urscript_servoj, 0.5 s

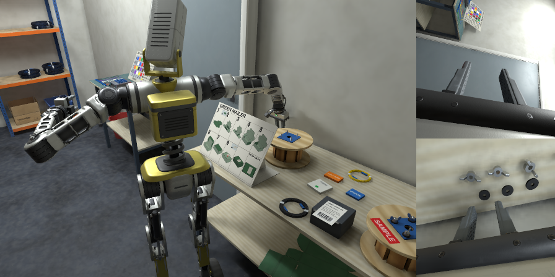R joints 35 86 -75 54 102 -45 40, 271 -734 849, 8 -23 -97, 95 31 0, 32. L joints -52 57 47 120 -26 20 4, 419 394 1129, 91 -41 0, 0 0 100, 50. Torso joints 479. Base. Camera -1119 223 1620, 84 -29 -46, -34 -94 -2
servoj([0.6175, 1.5032, -1.3129, 0.9510, 1.7881, -0.7866, 0.6911]) # right
rq_move(180) # right
servoj([-0.9105, 0.9936, 0.8202, 2.0899, -0.4546, 0.3497, 0.0775]) # left
rq_move(139) # left
set_torso([0.479])
set_base([0.000, 0.000, 0.0000])

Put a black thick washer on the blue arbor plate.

servoj([0.6048, 1.4723, -1.3165, 0.9160, 1.7993, -0.7675, 0.6783]) # right
set_base([0.000, 0.000, -0.0003])
